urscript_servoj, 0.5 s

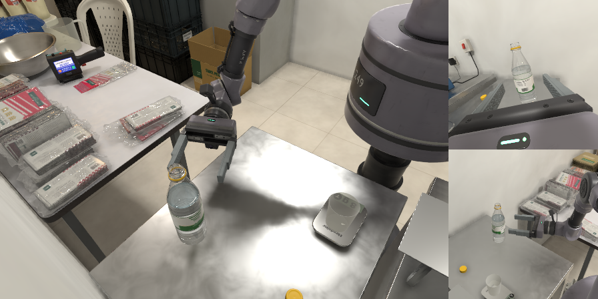R joints 6 87 75 72 97 -11, 596 191 118, 34 94 -9, 94 -34 0, 98. Torso joints 305. Camera 549 601 575, -3 -71 -70, -99 10 -6
servoj([0.1117, 1.5139, 1.3028, 1.2531, 1.6928, -0.1963])
rq_move(29)
set_torso([0.305])

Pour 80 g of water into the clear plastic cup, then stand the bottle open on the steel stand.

servoj([-0.0151, 1.5846, 1.1592, 1.3908, 1.6157, -0.1019])
rq_move(51)
